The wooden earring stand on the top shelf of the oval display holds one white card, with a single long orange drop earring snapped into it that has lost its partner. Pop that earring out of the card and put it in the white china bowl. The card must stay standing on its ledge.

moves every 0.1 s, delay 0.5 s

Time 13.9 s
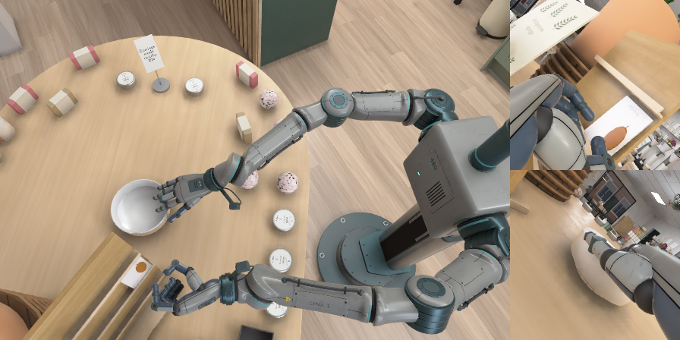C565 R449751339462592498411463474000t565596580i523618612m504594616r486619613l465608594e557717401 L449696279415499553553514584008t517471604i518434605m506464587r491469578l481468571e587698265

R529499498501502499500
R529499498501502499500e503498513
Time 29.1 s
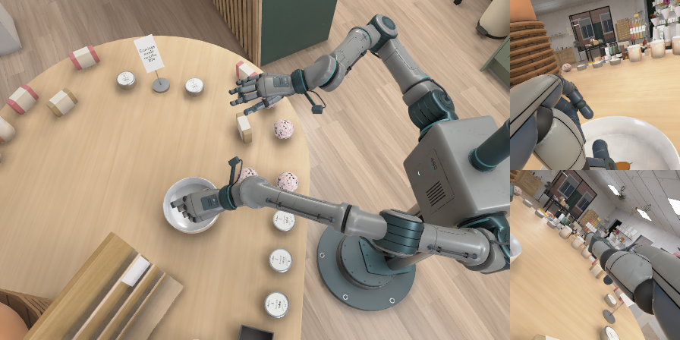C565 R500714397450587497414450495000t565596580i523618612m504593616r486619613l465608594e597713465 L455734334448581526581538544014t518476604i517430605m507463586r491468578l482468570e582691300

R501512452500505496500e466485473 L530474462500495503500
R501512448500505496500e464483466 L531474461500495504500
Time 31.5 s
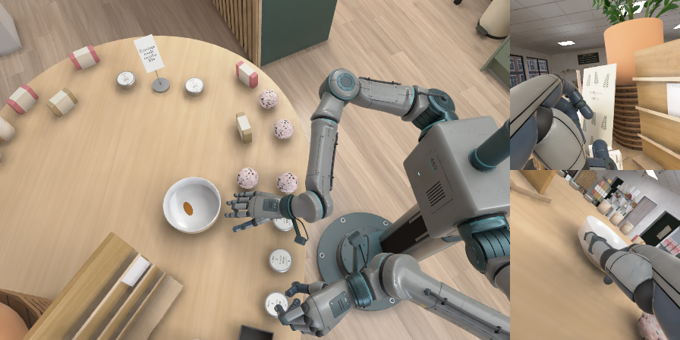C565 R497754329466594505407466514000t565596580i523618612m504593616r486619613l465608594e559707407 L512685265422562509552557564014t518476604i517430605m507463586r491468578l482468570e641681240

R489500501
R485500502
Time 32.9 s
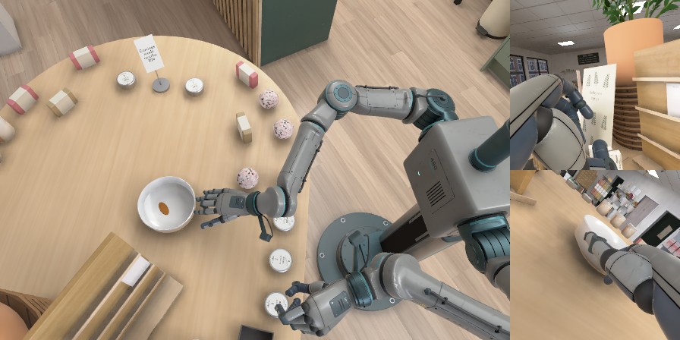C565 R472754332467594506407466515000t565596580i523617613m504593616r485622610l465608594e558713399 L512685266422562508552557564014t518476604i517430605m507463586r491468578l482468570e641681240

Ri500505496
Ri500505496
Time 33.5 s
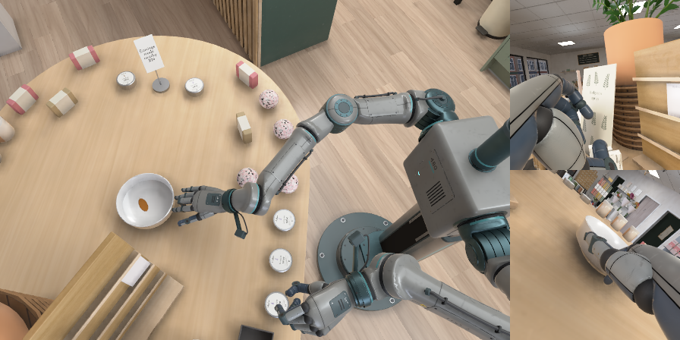C565 R458754333467594506407466515000t565596580i523619612m504593616r486619613l465608594e558715391 L512685265422562509552557564014t518476604i517430605m507463586r491468578l482468570e641681240

R496501500i500493504
R497501500i500498501
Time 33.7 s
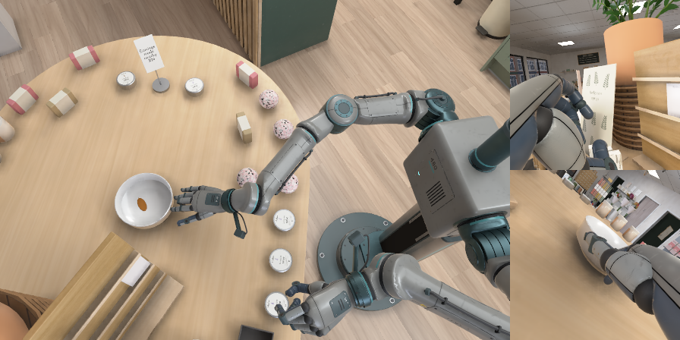C565 R458754333466594505407466514000t565596580i523621610m504593616r486619613l465608594e558715391 L512685265422562509552557564014t518476604i517430605m507463586r491468578l482468570e641681240

R497500500i500502499r500505496
Rr499507495
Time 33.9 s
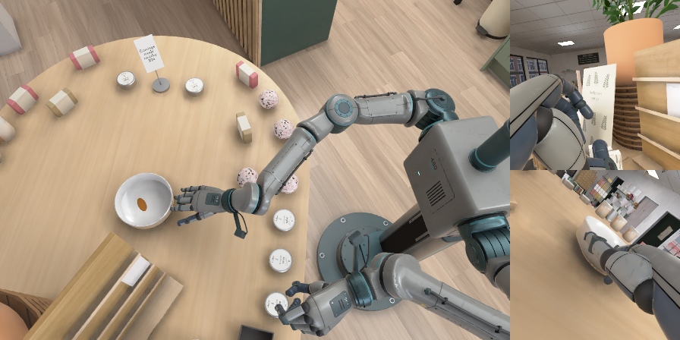C565 R458754333466594505407466514000t565596580i523621610m504593616r486619613l465608594e558715391 L512685265422562509552557564014t518476604i517430605m507463586r491468578l482468570e641681240

R502496500i500502499
R509489499r500503497
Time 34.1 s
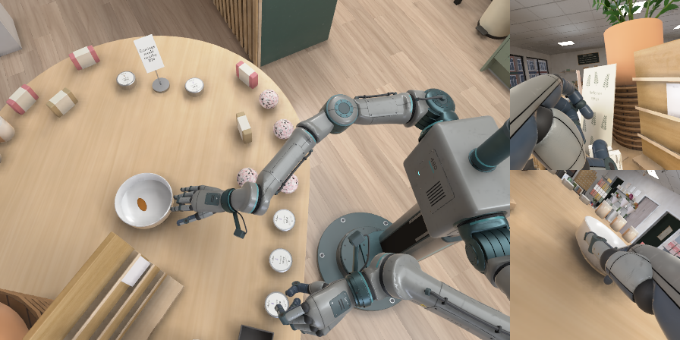C565 R458754333466594505407466515000t565596580i523616613m504593616r486619613l465608594e558715390 L512685265422562509552557564014t518476604i517430605m507463586r491468578l482468570e641681240

R514482501r501498501e499492515
R519478503500500501500r501495503
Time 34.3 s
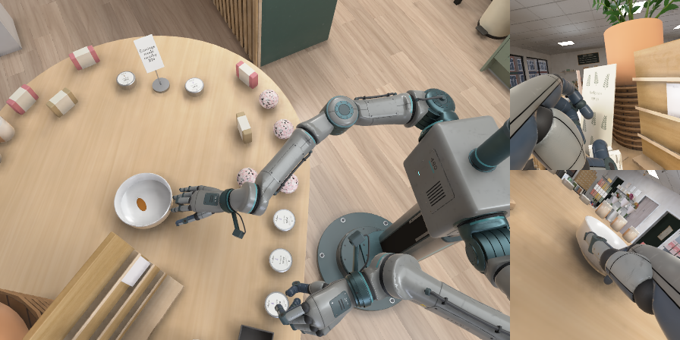C565 R457754333466594505407466515000t565596580i523614614m504593616r486619613l465608594e558715390 L512685265422562509552557564014t518476604i517430605m507463586r491468578l482468570e641681240

R522474511500498503500r500495504
R524471521500496504500
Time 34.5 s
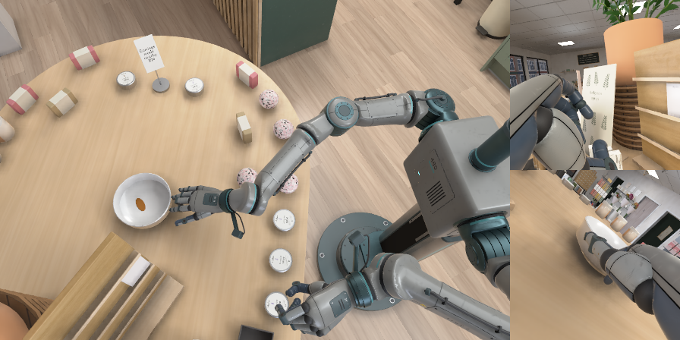C565 R457754333466594505407466515000t565596580i523617613m504593616r485623610l465608594e558715390 L512685265422562509552557564014t518476604i517430605m507463586r491468578l482468570e641681240

R526469528500495506500
R528468531500494506500e512487553
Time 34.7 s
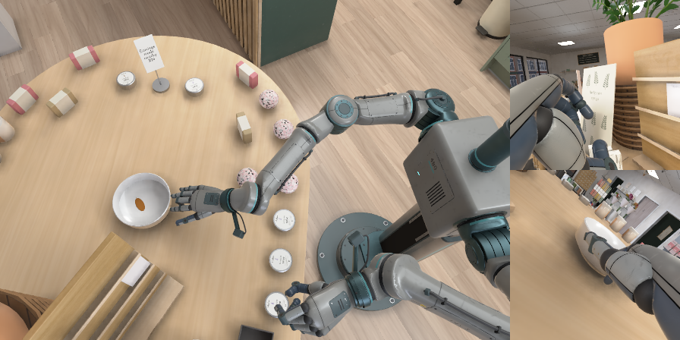C565 R459751333466594505407466515000t565596580i523617613m504593616r485625609l465608594e558713393 L512685265422562509552557564014t518476604i517430605m507463586r491468578l482468570e641681240

R528468532500494506500e515491551
R527468531500494506500e518494548
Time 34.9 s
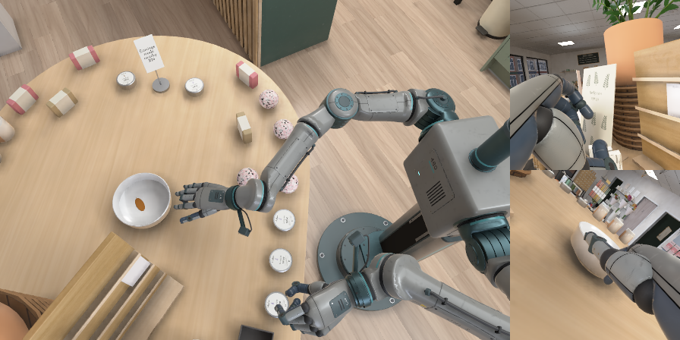C565 R464746334464593505408464514000t565596580i523617613m504593616r486621611l465608594e558710400 L512685265422562509552557564014t518476604i517430605m507463586r491468578l482468570e641681240

R528468530500494507500
R528468531501494507500
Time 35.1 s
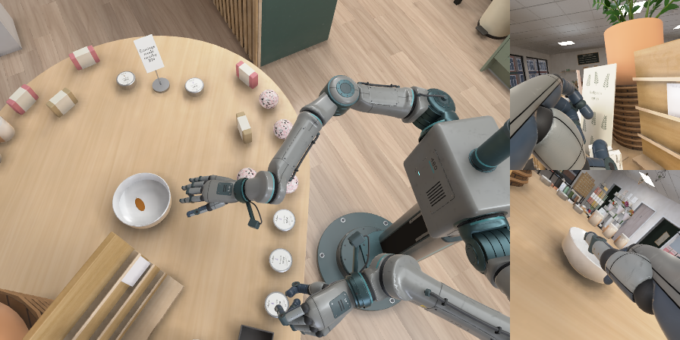C565 R469739339461592504409460511000t565596580i523617613m504593616r486619613l465608594e560706411 L512685265422562509552557564014t518476604i517430605m507463586r491468578l482468570e641681240

R527468531501494506500
R526469530500494506500
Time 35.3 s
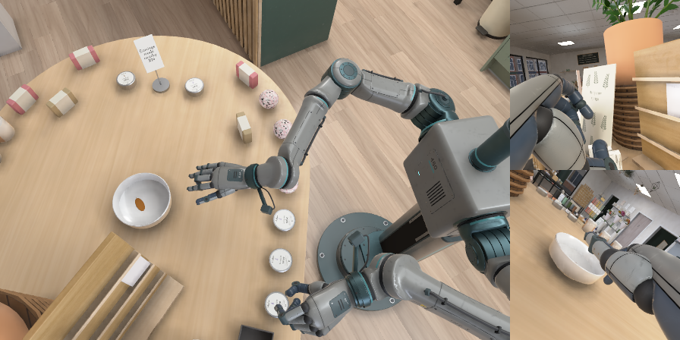C565 R475732346456590502411456507000t565596580i523617613m504593616r486619613l465608594e563704422 L512685266422562509552557564014t518476604i517430605m507463586r491468578l482468570e641681240

R523474525500495505500
R517481519500496504500
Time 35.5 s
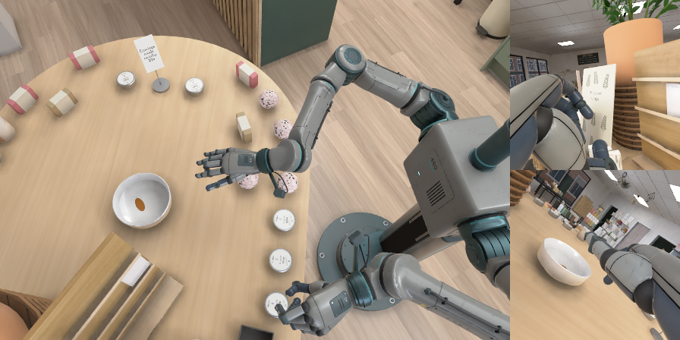C565 R481725352451587499413451503000t565596580i523617613m504593616r486619613l465608594e567703432 L512685265422562509552557564014t518476604i517430605m507463586r491468578l482468570e641681240

R510488511
R503495504
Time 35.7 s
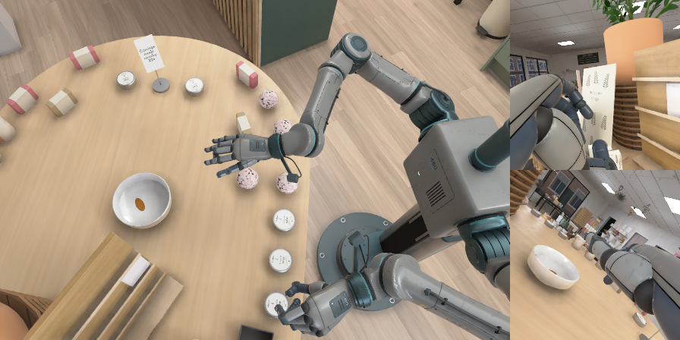C565 R487718359446584498416446499000t565596580i523617613m504593616r486619613l465608594e573702441 L512685265422562509552557564014t518476604i517430605m507463586r491468578l482468570e641681240

hold
hold
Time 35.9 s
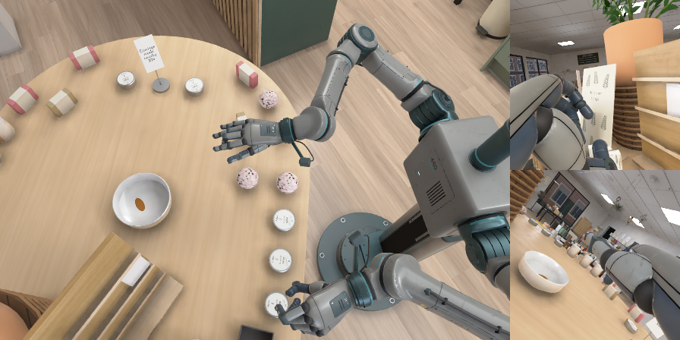C565 R492712365442581495419442496000t565596580i523617613m504593616r486619613l465608594e579702448 L512685266422562509552557564014t518476604i517430605m507463586r491468578l482468570e641681240

hold
hold
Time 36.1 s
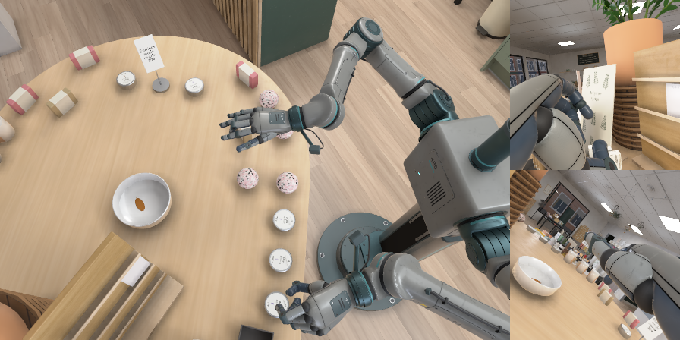C565 R495708369440579494421439494000t565596580i523617613m504593616r486619613l465608594e581703451 L513685266422562509552557564014t518476604i517430605m507463586r491468578l482468570e641681240

hold
hold
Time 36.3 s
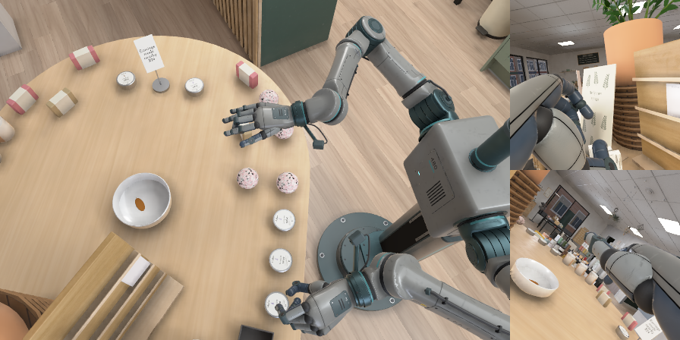C565 R496707369440580494421440494000t565596580i523617613m504593616r486619613l465608594e582703451 L512685265422562509552557564014t518476604i517430605m507463586r491468578l482468570e641681240

hold
hold
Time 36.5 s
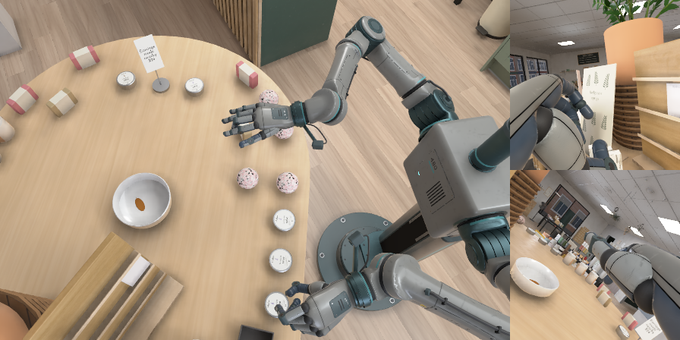C565 R496708369440580494420440494000t565596580i523617613m504593616r486619613l465608594e582703451 L512685265422562509552557564014t518476604i517430605m507463586r491468578l482468570e641681240

hold
hold
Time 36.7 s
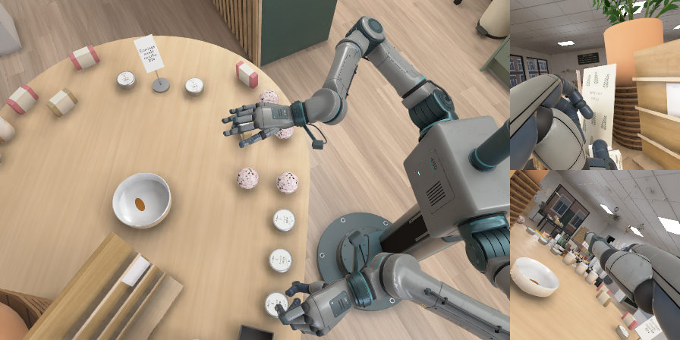C565 R496708369440580494420440494000t565596580i523617613m504593616r486619613l465608594e582703451 L512685266422562509552557564014t518476604i517430605m507463586r491468578l482468570e641681240

hold
hold
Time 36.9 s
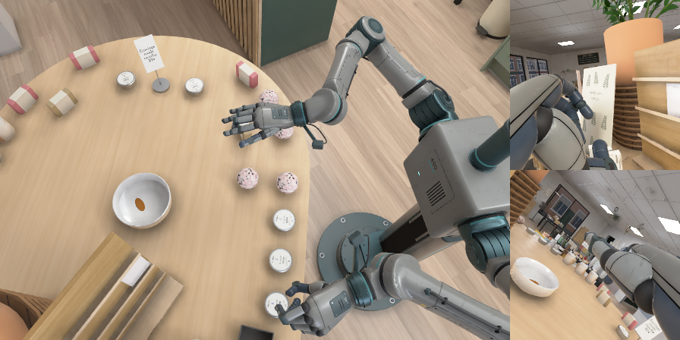C565 R496708369440580494420440494000t565596580i523617613m504593616r486619613l465608594e582703451 L512685265422562509552557564014t518476604i517430605m507463586r491468578l482468570e641681240

hold
hold
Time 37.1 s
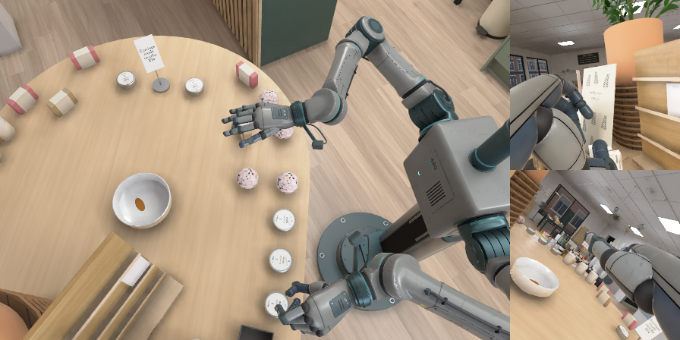C565 R496708369440580494420440494000t565596580i523617613m504593616r486619613l465608594e582703451 L512685265422562509552557564014t518476604i517430605m507463586r491468578l482468570e641681240

hold
hold
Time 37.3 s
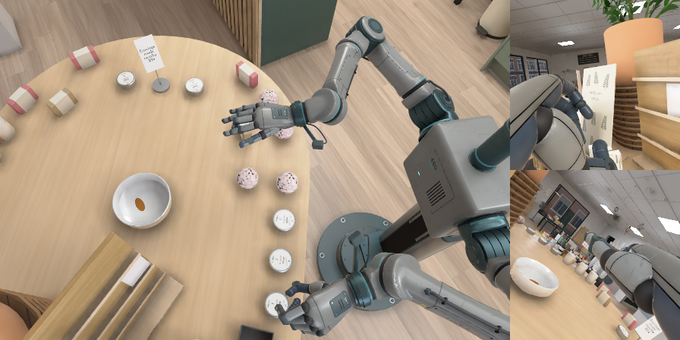C565 R496708369440580494420440494000t565596580i523617613m504593616r486619613l465608594e582703451 L512685265422562509552557564014t518476604i517430605m507463586r491468578l482468570e641681240

done
